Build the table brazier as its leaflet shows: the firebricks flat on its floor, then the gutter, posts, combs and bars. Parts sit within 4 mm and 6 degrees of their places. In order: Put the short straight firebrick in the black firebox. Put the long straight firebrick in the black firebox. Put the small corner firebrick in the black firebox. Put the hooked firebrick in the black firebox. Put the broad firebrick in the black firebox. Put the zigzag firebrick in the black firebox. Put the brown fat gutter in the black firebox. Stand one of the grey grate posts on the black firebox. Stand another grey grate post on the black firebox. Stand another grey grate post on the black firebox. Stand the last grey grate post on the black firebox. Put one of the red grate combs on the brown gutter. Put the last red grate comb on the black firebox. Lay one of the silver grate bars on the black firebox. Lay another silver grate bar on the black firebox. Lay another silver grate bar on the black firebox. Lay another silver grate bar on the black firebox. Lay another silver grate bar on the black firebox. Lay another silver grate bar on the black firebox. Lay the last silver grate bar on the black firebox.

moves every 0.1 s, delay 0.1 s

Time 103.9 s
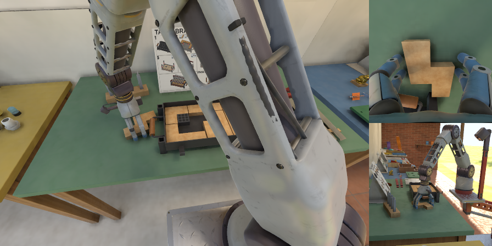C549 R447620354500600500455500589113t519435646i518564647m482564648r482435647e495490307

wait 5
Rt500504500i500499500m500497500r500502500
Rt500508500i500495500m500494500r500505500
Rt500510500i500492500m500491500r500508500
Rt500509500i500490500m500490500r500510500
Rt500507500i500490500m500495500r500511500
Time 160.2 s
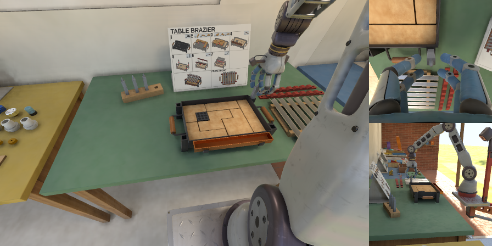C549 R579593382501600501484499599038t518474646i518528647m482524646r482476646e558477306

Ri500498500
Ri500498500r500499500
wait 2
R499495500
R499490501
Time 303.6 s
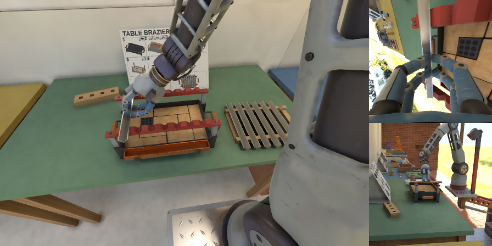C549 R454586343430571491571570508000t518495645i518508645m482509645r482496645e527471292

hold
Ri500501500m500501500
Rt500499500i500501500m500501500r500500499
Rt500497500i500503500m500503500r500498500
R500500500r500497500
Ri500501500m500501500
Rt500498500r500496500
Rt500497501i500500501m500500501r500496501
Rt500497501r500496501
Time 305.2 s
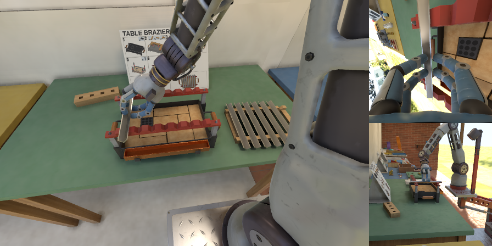C549 R454586343430571491571570508010t518487646i518513646m482513646r482488646e527471292

R511491501
R515490502
R523491503r500499500
R532493503500500499500
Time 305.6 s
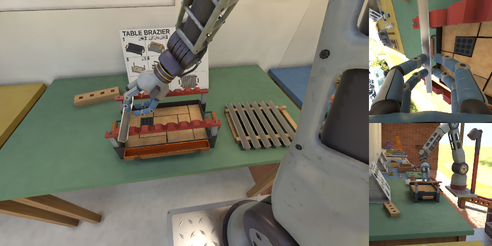C549 R458582343430571491571570508010t518487646i518513646m482513646r482487646e530470289

R541496504500500498500
R548497504500500498500
R550499506500500498500
R550499506500500498500
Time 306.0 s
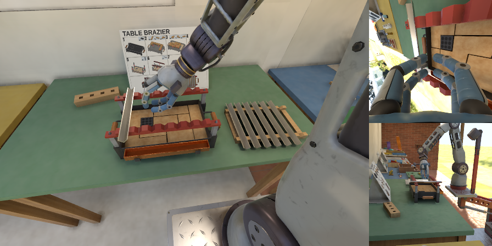C549 R475580345431572491572569508010t518487646i518513646m482513646r482486646e536468286

R550501507500500497500
R551502508
R551501510500500498500
R550499510500501498500
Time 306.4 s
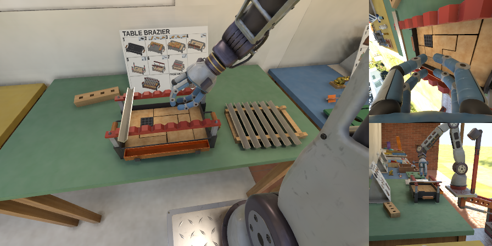C549 R496580348433574492573567508010t518487646i518513646m482513646r482486646e542468285

R549498508500500497500
R548498507500500497500
R549499506500500497500
R549500505
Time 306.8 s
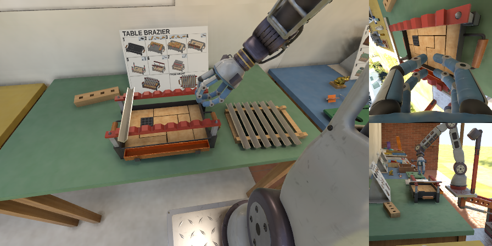C549 R517579351435576492575565507010t518487646i518513646m482513646r482486646e548468287

R549504506500500498500
R549508507500500498500
R550511506500500497500
R551513504
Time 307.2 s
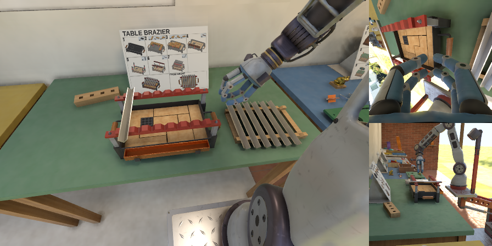C549 R538581354437577493577564507010t518487646i518513646m482513646r482486646e555470291

R551514503500500498500
R550516505500500498500
R549515504501500498500
R549514502501500498500
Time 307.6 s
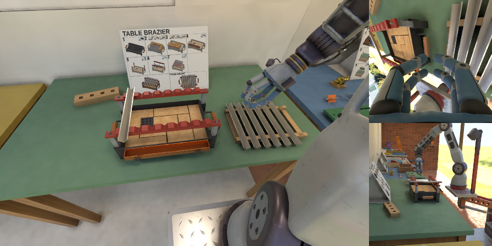C549 R560587355439579493578562507010t518487646i518513646m482513646r482486646e565474297

R548513502500501497500
R548514504
R548513506500500498500
R549513508500500498500
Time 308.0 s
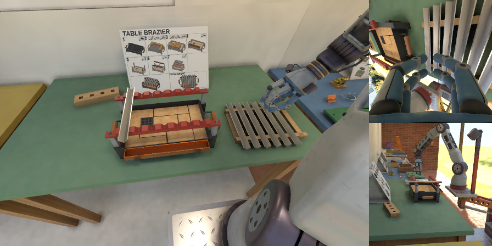C549 R580592357441580494580560507010t518487646i518513646m482513646r482486646e576480303

R549514508500500498500
R549516507501500498500
R545519505501500498500
R538524504500500498500
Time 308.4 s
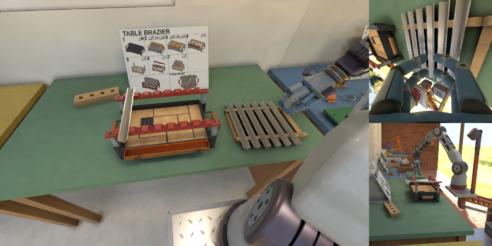C549 R601598360442582494581558507010t518487646i518513646m482513646r482486646e589488308

R522529502500501498500
R507530501
R499523499
R498515500
